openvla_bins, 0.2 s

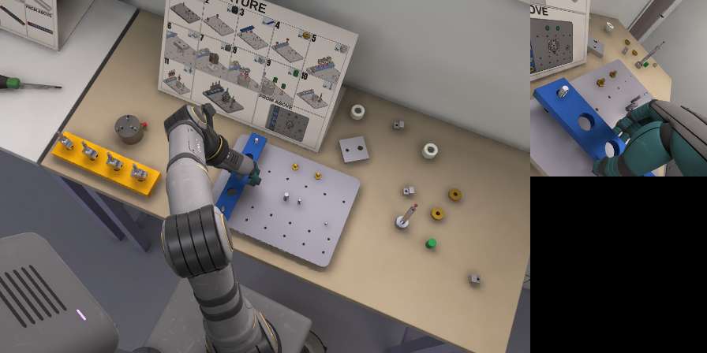R -53 -5 1160, -4 33 94, 93 36 -9, 32, tips 15 16 106, 18 61 105, 4 60 105. Base. Camera 1126, 1 -38 -93

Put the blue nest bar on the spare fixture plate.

128 129 130 128 128 128 55 128 128 128 128 128 128 128 128 128 128 128 128
